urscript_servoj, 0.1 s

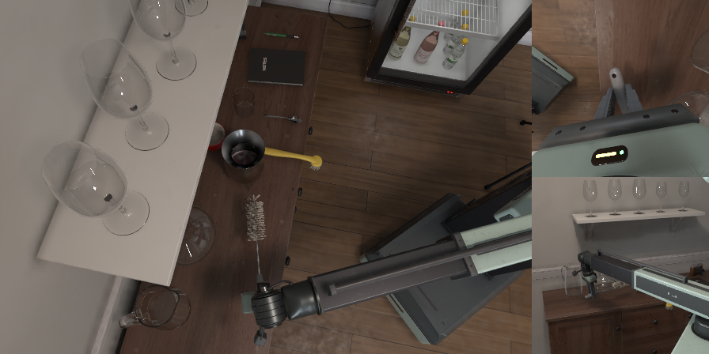R joints 19 305 -10 -89 -80, 820 -315 96, -4 -17 -98, 87 -49 5, 23. Torso joints 648. Camera 864 -255 1222, -21 -29 -93, -83 56 1
servoj([0.3355, 0.305, -0.1738, -1.5490, -1.3908])
rq_move(201)
set_torso([0.648])

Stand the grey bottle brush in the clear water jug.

servoj([0.3239, 0.288, -0.1886, -1.4281, -1.3122])
rq_move(255)
